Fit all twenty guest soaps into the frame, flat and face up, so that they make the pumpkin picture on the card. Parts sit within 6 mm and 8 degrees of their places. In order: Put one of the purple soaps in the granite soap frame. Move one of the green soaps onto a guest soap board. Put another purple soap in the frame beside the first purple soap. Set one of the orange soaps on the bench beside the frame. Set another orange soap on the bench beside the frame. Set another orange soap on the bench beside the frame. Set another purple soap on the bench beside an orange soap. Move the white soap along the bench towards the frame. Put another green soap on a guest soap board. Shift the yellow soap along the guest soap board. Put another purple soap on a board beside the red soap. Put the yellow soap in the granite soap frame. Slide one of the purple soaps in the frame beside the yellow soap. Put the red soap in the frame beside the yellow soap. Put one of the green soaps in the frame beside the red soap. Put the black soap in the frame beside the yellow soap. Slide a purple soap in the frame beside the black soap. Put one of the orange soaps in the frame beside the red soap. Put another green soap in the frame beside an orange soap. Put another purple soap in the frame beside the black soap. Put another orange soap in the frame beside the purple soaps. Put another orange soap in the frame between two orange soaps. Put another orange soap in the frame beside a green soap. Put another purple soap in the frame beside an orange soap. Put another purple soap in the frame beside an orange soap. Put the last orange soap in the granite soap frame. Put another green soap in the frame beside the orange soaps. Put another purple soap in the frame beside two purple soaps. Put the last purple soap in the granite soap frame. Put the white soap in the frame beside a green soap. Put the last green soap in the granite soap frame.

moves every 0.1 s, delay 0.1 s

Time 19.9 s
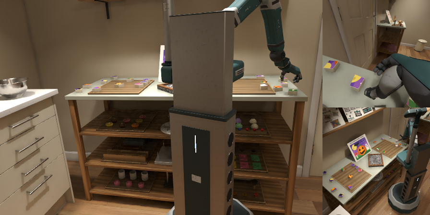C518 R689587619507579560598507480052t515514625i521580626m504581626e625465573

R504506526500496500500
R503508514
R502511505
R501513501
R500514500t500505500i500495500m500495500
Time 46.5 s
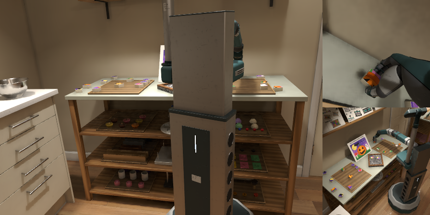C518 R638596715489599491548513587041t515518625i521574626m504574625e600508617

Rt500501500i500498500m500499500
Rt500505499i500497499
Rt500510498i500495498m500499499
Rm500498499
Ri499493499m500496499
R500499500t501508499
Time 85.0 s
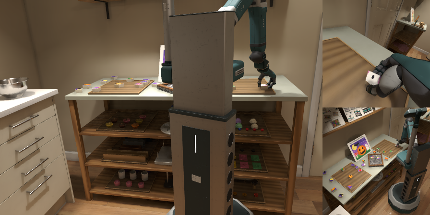C518 R653594618487589543599511506032t515523624i521569625m505570625e616459578

R498473500
R494464501500498500500
R482470506498493499500
R468484513497488499500
R453494520495482498500
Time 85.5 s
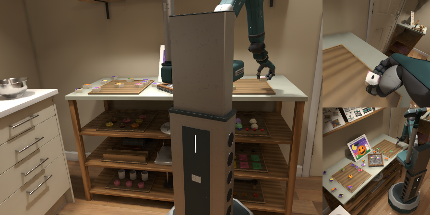C518 R649580619486590542599510511032t515522624i521569625m505570625e606449572

R441498524494477498500
R434500526494474497500
R430500526495473497500
R429500527495472497500
R428500527495471496500
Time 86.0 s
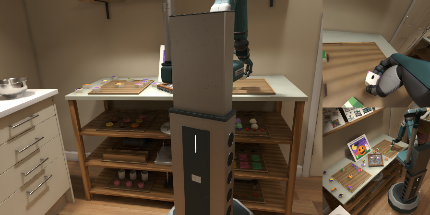C518 R623579629478594526589509545032t515522624i521569625m505570625e592445577

R428500526495471496500
R427499524496471496500
R425499519496471496500
R424499515496471496500
R423499511497471495500
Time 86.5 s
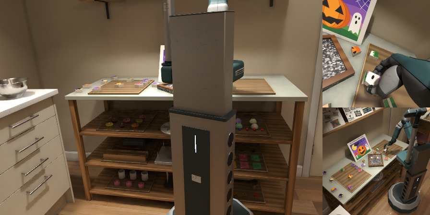C518 R586579641478597504554509584032t515522624i521569625m504570625e576444583

R422500507498471495500
R422500504498471495500t502508499
R423500501498472495500
R423503496498472495500
R422506492499472495500
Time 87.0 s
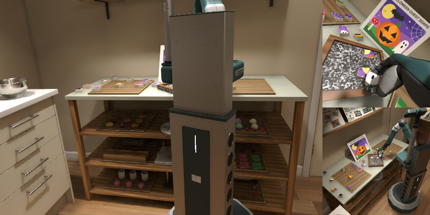C518 R544579646492599488499512599032t516522625i521569625m505570625e559445585

R423509490500472495500
R422513489500472495500
R422515489500473495500
R424514489500475495500
R432513490500478496500t499508498
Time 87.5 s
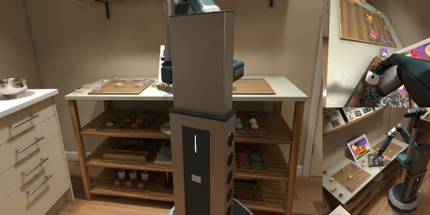C518 R505584642510599487450516585032t516522625i521569625m505569625e539451588

R443511490501482497500
R461507493501489499500
R479503495500495500500
R491500497500498500500
R496500499
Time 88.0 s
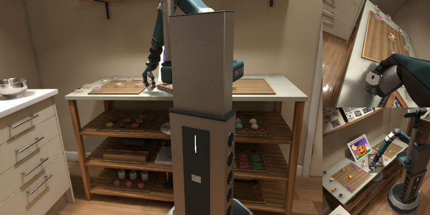C518 R482589640519598491430520569032t515522624i521569625m505570625e526459588

hold
hold
R500501499
R501503499
R500507500500501501500
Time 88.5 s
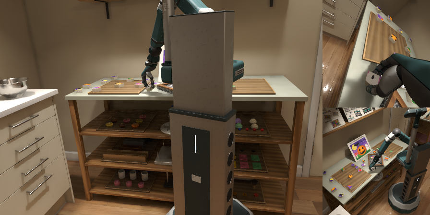C518 R480589639519598491429520568032t515522624i521569625m504570625e525459588

R500510500t500506499i500496499m500498499
R500508500t500502500i500499500m500499500
R500504500t500499500i500501500m500501500
Rt500497500i500503500m500503500
Rt500495500i500505500m500505500
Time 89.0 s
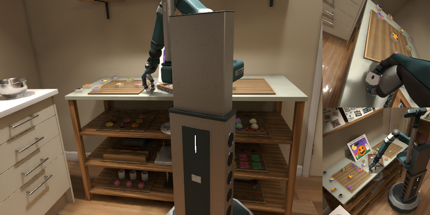C518 R480593639518598491430519569033t515522624i521569626m504570626e524462590

Rt500490500i500511500m500510500
Rt500494500i500509500
hold
R501497500m500501500
R501491500
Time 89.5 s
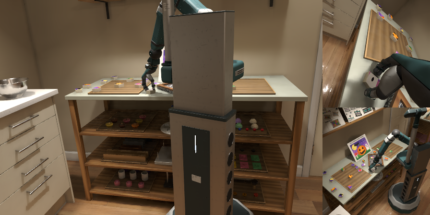C518 R480593639518598491430519569052t515513624i521580626m504581626e524462590

R501484500
R502476500
R510477502500502500500t500499500i500501500m500501500
R524486507500505500500
R539494513500509500500
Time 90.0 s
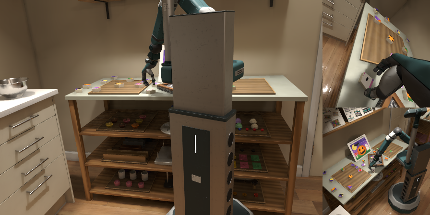C518 R482584639518598491431519570053t515513624i521581625m504581626e528456586

R552498519500512500500t500499500
R562500522500514500500
R567501525500516500500
R570501526500516500500
R572500525501516500500
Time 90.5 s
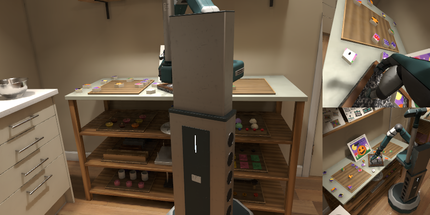C518 R506583647515598488446518582054t515512624i521581625m504581626e541452589

R572500524500517500500
R572500525500517499500
R571500526500516499500
R571501526501516499500
R571501526501515500500
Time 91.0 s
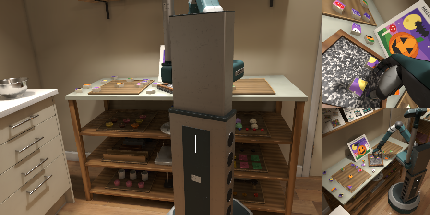C518 R546583661510598483478519596054t515512624i521581625m504581626e558452595

R571500525500515500500
R571499525500514500500
R572500525501514499500
R569500523501513499500
R561500520501510499500
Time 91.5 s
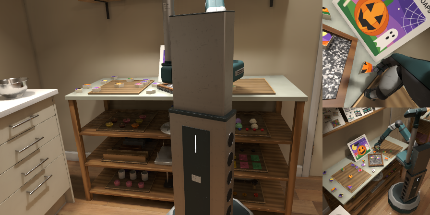C518 R579583672505598482503518598054t515512624i521581625m504581626e575457600

R547501515501507499500
R529500508500505500500
R514499504
hold
R502500500
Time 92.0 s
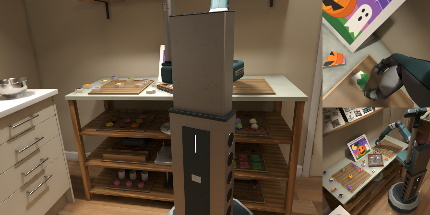C518 R603583680502598481518518597054t515512624i521581625m504581626e584462602

hold
hold
R498500499
R494502499500499500500
R489505499500498500500
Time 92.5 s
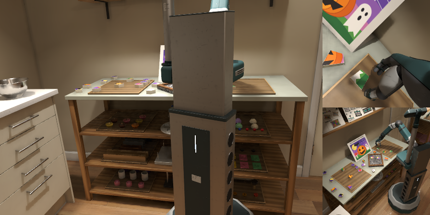C518 R603583680502598481518518597054t515512624i521581625m504581626e584462602

R486510500500498500500
R489515500500498500500
R493519499
R497518500
R499515501t500505500i500495500m500495500
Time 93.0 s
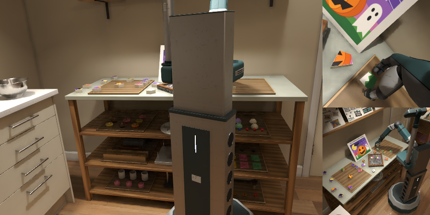C518 R598589680503598481514518597054t515512624i521581625m504581626e582465605

R500510500
R500504500t500505500i500495500m500494500
Rt500504500i500495500m500494500
Rt500504500i500495500m500494500
Rt500504500i500495500m500494500
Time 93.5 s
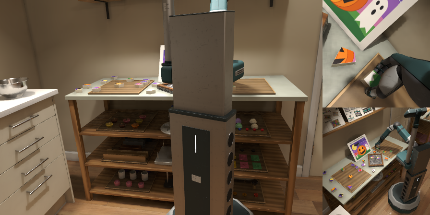C518 R598594680503598482514518597044t515517624i521576626m504576626e583468607

Rt500501500i500499500m500499500
Rt500505499i500497499m500499499
Rt500509499i500496499m500498499
Rm500497499
Rt501509499i499495499m500496499
hold
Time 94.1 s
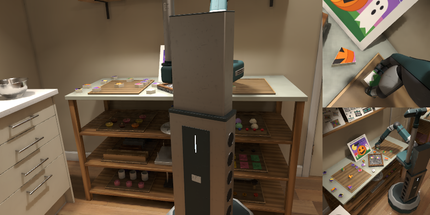C518 R598594680503598482514518597040t515518624i521573625m504573626e583468607

R500495500
R499487500m500496499
R498473500
R495463499500500501500
R483468495500501502500
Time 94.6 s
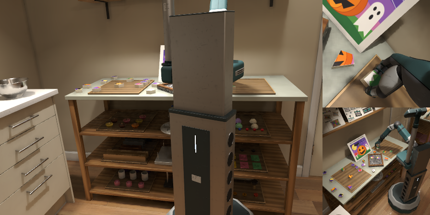C518 R598588680503598482514518597040t515518624i521573625m504573626e582464605

R469479492499501504500
R453490490497502505500
R441496488497502507500
R434499487497502507500
R431501485496502507500
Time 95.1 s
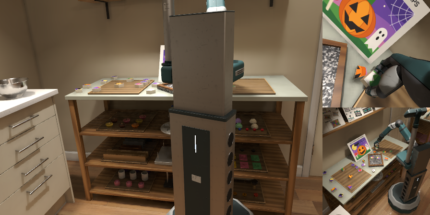C518 R581578676496598480515520597039t516518624i521573625m504573626e573455598

R429501484495501507500
R428501484495501506500t499508499
R428500485495501506500
R429500486495501505500
R430502486495501505500
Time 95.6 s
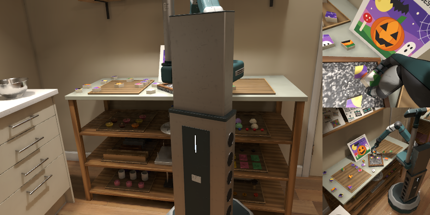C518 R540578668483594472515530594039t515518624i521572625m504573626e557454597

R430503485495501504500
R429502484494502504500
R428502483494502503500
R428505483495502503500
R429509484495502502500
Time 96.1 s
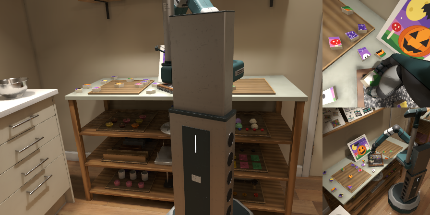C518 R502579660475590463515541590039t514518624i521572625m504573626e540458596

R430512485495503502500
R433515485495504501500
R440515486496504501500
R450513488497503501500
R468508492498502500500
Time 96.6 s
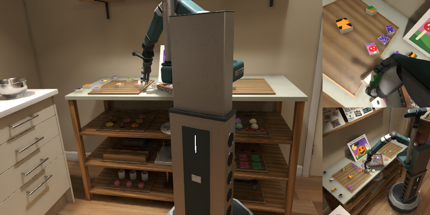C518 R466585653471585456518550585039t514518624i521572625m504573626e521471596

R485504495
R494501498
hold
hold
hold
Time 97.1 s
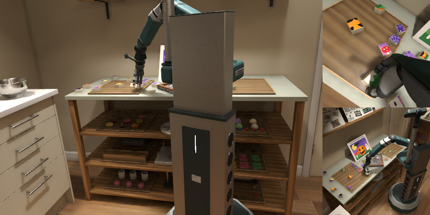C518 R456588651470584455520552583039t514518624i521572625m504573626e516476596

R501501500500501500500
R501503499
R500507500t501509499i501495500
R499510500t501506499i500496500m500497499
R499508500t500502500i500499500m500499500
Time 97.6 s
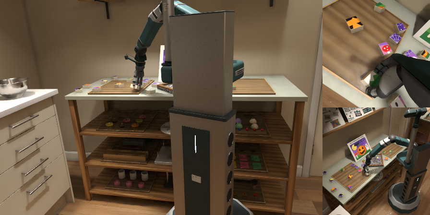C518 R456590651470584455520552583039t515518624i521572626m504573626e516477596

Rt500499500i499501499m500501500
Rt500497500i500503500m500503500
R501500500t500495500i500505500m500505500
Rt500491500i500510500m500511500
Rt500495500i500508500m500508500
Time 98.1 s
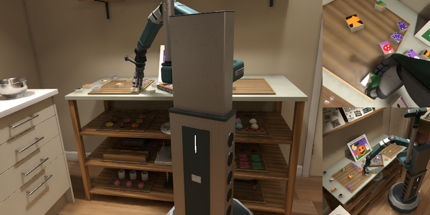C518 R456592651470584455520552583048t515514625i521577626m504577626e515478597

Rm500507500
Rm500506500
R499497500
R499490499m500506500
R500478499m500502500
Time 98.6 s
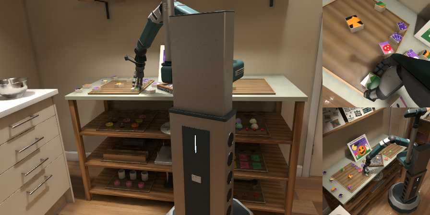C518 R456591651470584455520552583058t514510624i521583626m504583625e516478597

R503466500m500499500
R515467501501499500500m500498500
R532477500502498500500m500498500
R550488500503498500500
R563495501504497500500
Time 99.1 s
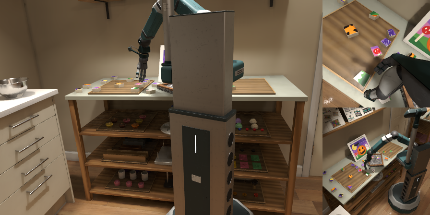C518 R466577651470585457519550585059t515510624i521583626m504584625e522466593

R570499501505497499500
R573499500505498499500
R574499500505499498500
R577499501505500498500
R577500502505501497500
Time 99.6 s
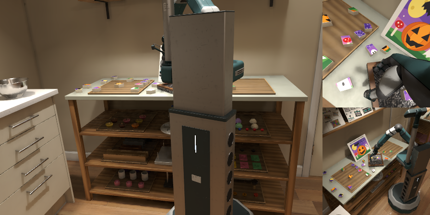C518 R500576650472589464517542589059t515510624i521583626m504584625e540452590

R576500501505501497500
R575500501505502496500
R574501501505503496500
R574501502505503495500
R575500503504504495500
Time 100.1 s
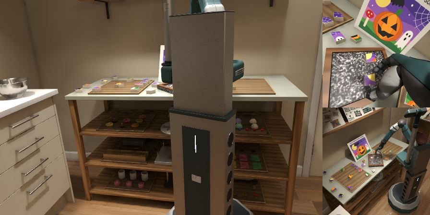C518 R544576650477594475523530593059t515510624i521583626m504584625e558446587

R576499502504504494500
R576498500504504494500
R576499500504504493500
R575500501503504493500
R570500500502503493500
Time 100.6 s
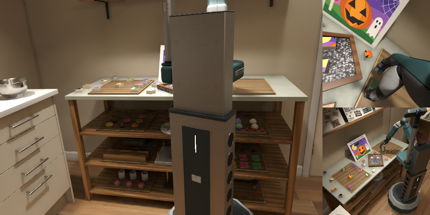C518 R583576650486598483533521592059t515510624i521583626m504584625e573444584

R561498500502502493500
R545498499502502495500
R528500500501501497500
R514501500
hold
